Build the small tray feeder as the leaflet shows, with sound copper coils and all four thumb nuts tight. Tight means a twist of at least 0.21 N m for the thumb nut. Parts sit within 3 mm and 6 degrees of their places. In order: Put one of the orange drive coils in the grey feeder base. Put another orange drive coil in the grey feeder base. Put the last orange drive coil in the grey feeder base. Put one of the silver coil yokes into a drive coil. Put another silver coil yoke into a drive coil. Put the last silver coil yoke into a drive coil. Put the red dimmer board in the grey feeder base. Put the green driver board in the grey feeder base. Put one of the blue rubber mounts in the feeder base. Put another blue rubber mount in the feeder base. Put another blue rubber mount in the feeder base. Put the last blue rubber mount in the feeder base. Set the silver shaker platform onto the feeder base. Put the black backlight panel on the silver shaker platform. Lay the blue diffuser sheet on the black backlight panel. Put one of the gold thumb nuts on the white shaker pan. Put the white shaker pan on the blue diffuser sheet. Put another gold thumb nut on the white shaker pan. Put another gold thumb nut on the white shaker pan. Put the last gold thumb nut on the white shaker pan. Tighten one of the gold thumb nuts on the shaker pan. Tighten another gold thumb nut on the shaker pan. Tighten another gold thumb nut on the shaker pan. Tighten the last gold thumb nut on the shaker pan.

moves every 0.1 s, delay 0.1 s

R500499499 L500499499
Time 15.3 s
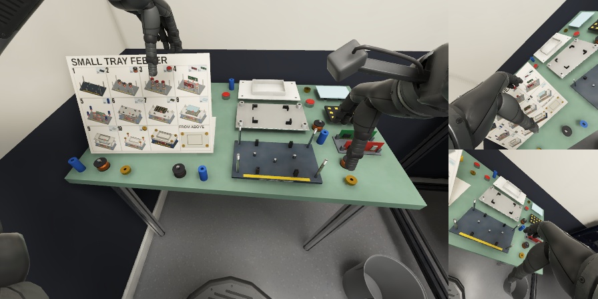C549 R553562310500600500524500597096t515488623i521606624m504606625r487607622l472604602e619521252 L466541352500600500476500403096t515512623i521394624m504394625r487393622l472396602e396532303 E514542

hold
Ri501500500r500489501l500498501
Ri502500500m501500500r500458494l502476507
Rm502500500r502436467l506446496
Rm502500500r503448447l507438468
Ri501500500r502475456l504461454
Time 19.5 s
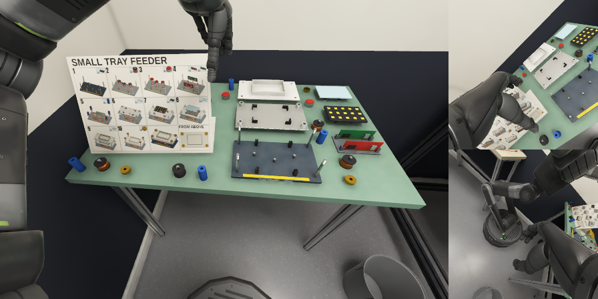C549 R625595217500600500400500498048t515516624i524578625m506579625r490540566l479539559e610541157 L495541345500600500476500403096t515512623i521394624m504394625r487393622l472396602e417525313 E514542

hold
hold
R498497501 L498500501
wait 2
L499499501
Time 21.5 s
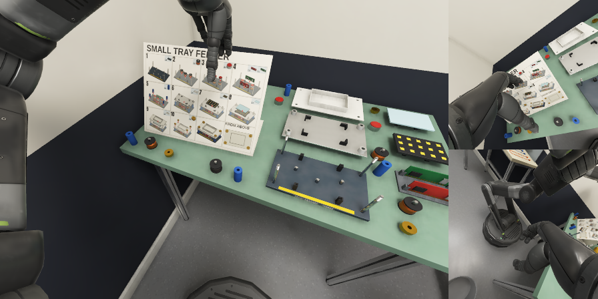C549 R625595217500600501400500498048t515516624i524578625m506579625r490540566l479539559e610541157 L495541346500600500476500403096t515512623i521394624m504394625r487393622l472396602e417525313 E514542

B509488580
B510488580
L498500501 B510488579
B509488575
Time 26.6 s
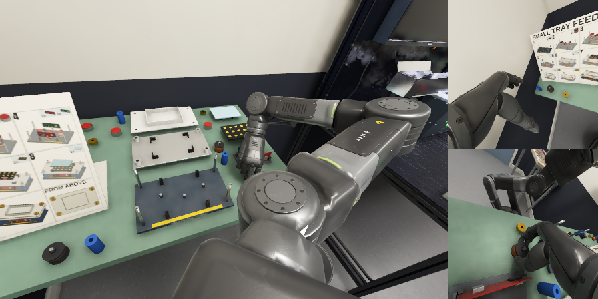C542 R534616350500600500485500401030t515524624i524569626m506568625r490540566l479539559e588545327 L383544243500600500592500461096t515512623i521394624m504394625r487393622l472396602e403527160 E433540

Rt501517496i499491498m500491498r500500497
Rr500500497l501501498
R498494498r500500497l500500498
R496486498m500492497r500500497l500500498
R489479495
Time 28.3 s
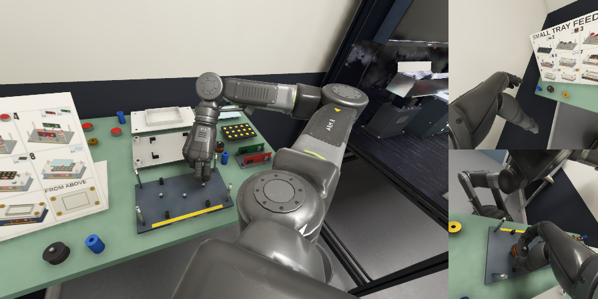C542 R496604336500600500485500401028t515525624i524568625m506568625r490542556l478542551e569549346 L384544243500600500592500461096t515512623i521394624m504394625r487393622l472396602e404527160 E433540

hold
hold
R500499499
hold
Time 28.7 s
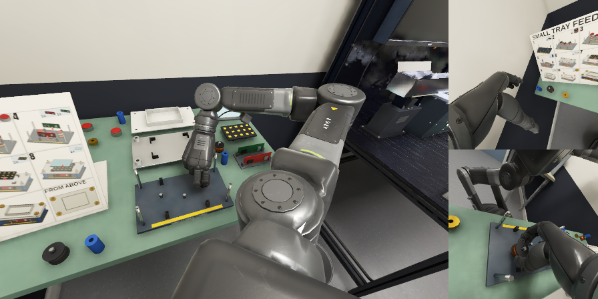C542 R496608336500600500485500401028t515525624i524568625m506568625r490542556l478542551e569549346 L383544243500600500592500461096t515512623i521394624m504394625r487393622l472396602e403527160 E433540

hold
R500499498499500500500
R500501498499500501500
R500505498499500501500
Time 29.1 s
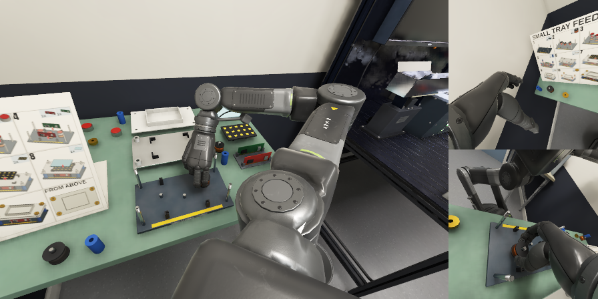C542 R496608336500600499485499401028t515525624i524568625m506568625r490542556l478542551e569549346 L383544243500600500592500461096t515512623i521394624m504394625r487393622l472396602e403527160 E433540

R500508499
R500510499
R500509499
R500505499
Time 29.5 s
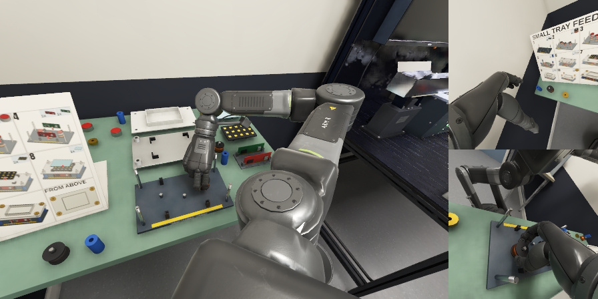C542 R496612335499600499485499401028t515525624i524568625m506568625r490542556l478542551e569549346 L383544243500600500592500461096t515512623i521394624m504394625r487393622l472396602e403527160 E433540

hold
hold
Rt501509498i500496499m500496498
R500498499t501500500i500501500m500499500
Rt500499500m500501500
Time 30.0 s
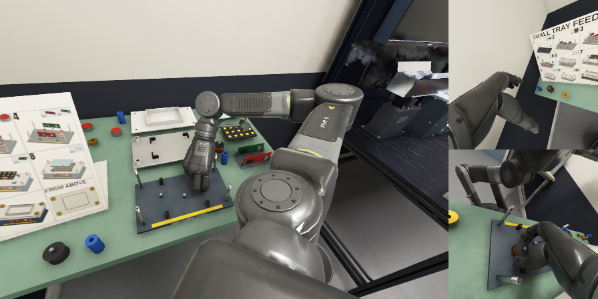C542 R496613336499600499485499401029t515524624i524568625m506568625r490542556l478542551e569549346 L383544243500600500592500461096t515512623i521394624m504394625r487393622l472396602e403527160 E433540

Rt500498500i500502500m500501500
Rt500498500i500502500m500502500
R500496499t500498500i500503500m500503500
R500485499t500493500i500507500m500508500r500500503l500499503
R500472499t500499500i500502500m500503500r500499504
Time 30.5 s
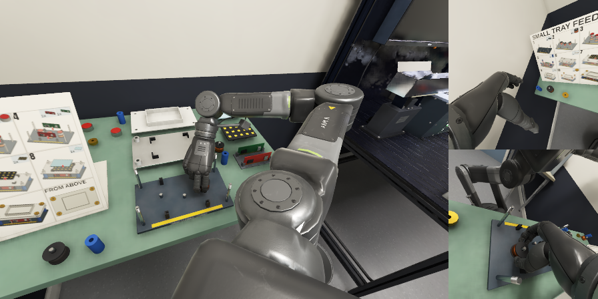C542 R496612335499600499485499401035t515521624i524572626m506571626r490542556l478542551e569548346 L383544243500600500592500461096t515512623i521394624m504394625r487393622l472396602e403527160 E433540

R500459502t500495500i500506500m500506500r500499503
R502453507r500499506l501499505e501504499
R505458520l501499503
R508468534500500499500i500501500l500500503
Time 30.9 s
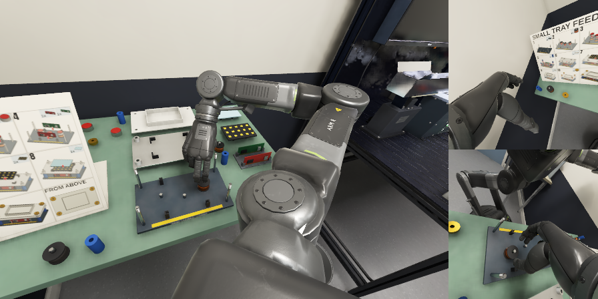C542 R496595338499600499485499401047t515516624i524578626m506578626r490541562l478540556e570549345 L384544243500600500592500461096t515512623i521394624m504394625r487393622l472396602e403527160 E433540

R510483545r500500502l500500502
R511495550r500500502
R512502552
R512504552l501500501
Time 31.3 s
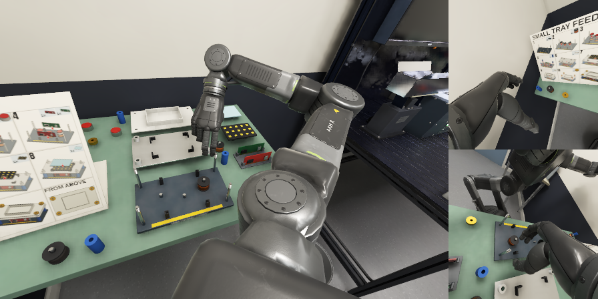C542 R501589357499600498485498401048t515515624i524578626m506578626r490541566l478540558e567550348 L384543243500600500592500461096t515512623i521394624m504394625r487393622l472396602e403527160 E433540

R512507551
R512513549502500499500l501499501
R509525540
R507535528
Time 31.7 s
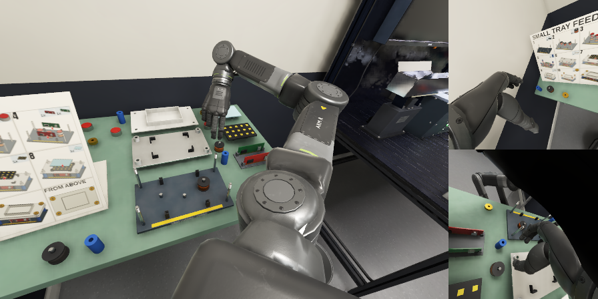C542 R505593377499600499484499401048t515515624i524578626m506578626r490541566l479539559e560551352 L384543243500600500592500461096t515512623i521394624m504394625r487393622l472396602e403527160 E433540

R504537515
R502532505
R500519499
hold
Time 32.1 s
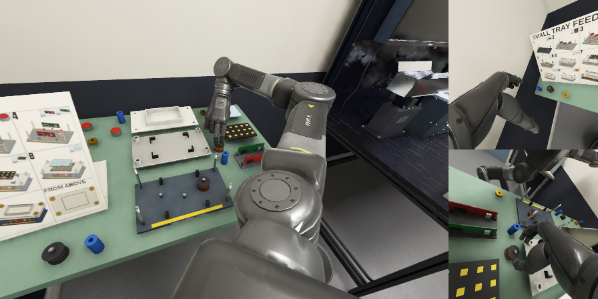C542 R507608383500600499485499401048t515515624i524578626m506578626r490541566l479539560e557552353 L384543243500600500592500461096t515512623i521394624m504394625r487393622l472396602e404527160 E433540

R501499499
hold
hold
hold
